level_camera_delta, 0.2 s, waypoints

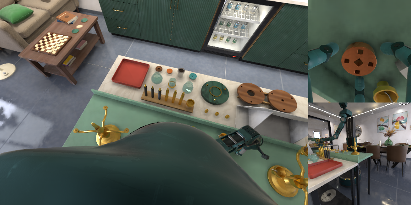R 503 816 143, 7 100 0, -100 7 3, 78, tips 0 -47 152, 41 24 152, -41 24 152. Base. Camera 1601, 0 89 46, 100 0 0

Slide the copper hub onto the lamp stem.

R500507500500500500501t500500500i500500500m500500500 B500500500
